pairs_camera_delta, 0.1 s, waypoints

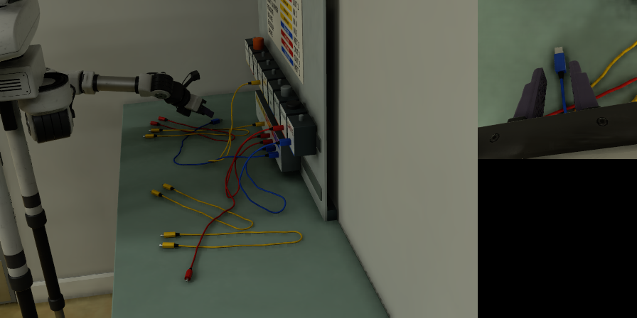R -108 -155 2234, 58 31 75, 71 26 -65, 28. Base. Camera 871, -6 -90 -43

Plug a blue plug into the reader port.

position x=+16 y=+6 z=+17 grip=+1 | base forward=+0 left=-1 turn_left=+0.0
